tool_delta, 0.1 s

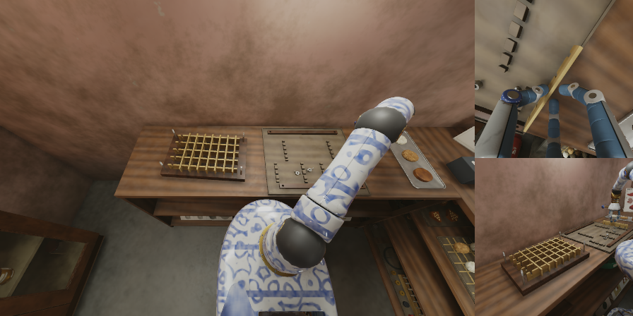R 590 671 464, 0 100 0, 100 0 -1, 20, tips 0 -18 147, 15 9 147, -15 9 147. Base. Head 0 57. Camera 728, 0 84 54, 100 0 0

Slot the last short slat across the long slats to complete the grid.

R499499512500500500501t500500500i500500500m500500500 E500500
